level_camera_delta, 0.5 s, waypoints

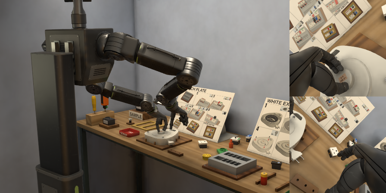R 157 516 1804, 0 100 0, 78 0 63, 81, tips 13 -11 103, 20 89 104, 5 89 105, -8 34 55, -17 33 50. L 80 596 2012, 0 100 0, -78 0 -63, 26, tips 13 -18 104, 20 -54 105, 6 -58 105, -8 -35 47, -18 -35 43. Base. Camera 669, -1 20 98, 100 3 0

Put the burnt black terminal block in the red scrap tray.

R500500500500500500500t500500501i501499500m500500500r500500500l499500500 L500499500500500500531t500513500i500481500m500484500r500501506l500502506 B500500500
